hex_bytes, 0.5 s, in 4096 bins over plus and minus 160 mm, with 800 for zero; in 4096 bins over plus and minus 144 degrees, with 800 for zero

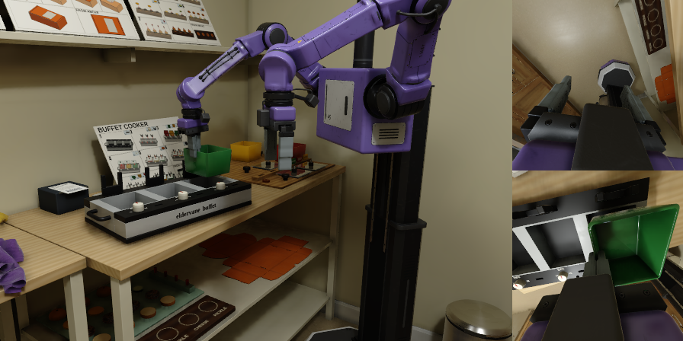R -206 284 1405, 4 100 5, 68 -6 73, 5. L 50 203 940, 0 100 0, -26 0 96, 94. Base. Camera 472, 0 24 97, 100 -1 0

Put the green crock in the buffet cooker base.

7FA7EB8AB7FD7FF807FF5800800800800800800000800800800
